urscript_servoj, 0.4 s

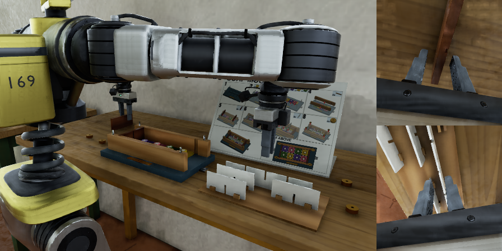R joints 89 65 -98 106 87 -81 -60, 421 -313 955, 0 0 -100, 98 19 0, 20. L joints 85 60 -107 66 -83 69 15, 485 468 885, 0 0 -100, -19 98 0, 38. Torso joints 459. Base. Camera -217 -667 1233, 67 68 -29, 71 -70 0
servoj([1.5588, 1.1392, -1.7170, 1.8467, 1.5242, -1.4212, -1.0488]) # right
rq_move(209) # right
servoj([1.4863, 1.0478, -1.8750, 1.1455, -1.4461, 1.2117, 0.2702]) # left
rq_move(167) # left
set_torso([0.459])
set_base([0.000, 0.000, 0.0000])

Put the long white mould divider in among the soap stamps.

servoj([1.4879, 1.0489, -1.8744, 1.1460, -1.4464, 1.2141, 0.2700]) # left
rq_move(255) # left
set_base([0.000, 0.000, 0.0001])
